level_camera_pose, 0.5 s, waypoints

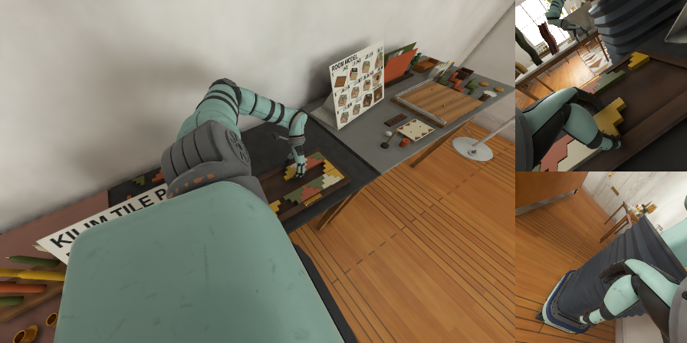R 307 570 -191, 0 100 0, -98 0 -20, 65, tips 13 1 105, 18 78 105, 3 78 105. L 111 599 414, -25 96 -11, -49 -3 87, 52, tips 13 -5 105, 18 -70 105, 3 -70 105. Base. Head 66 54. Camera 635, -4 82 57, 100 5 0
R577643202500600500402500480065t500500500i500500500m500500500 L528650354475596489451497587052t500500500i500500500m500500500 B500500500 E500500

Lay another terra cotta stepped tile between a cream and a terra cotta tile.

R577643202500600500402500481064 L520643356489599494446499584066t500506500i500491500m500491500
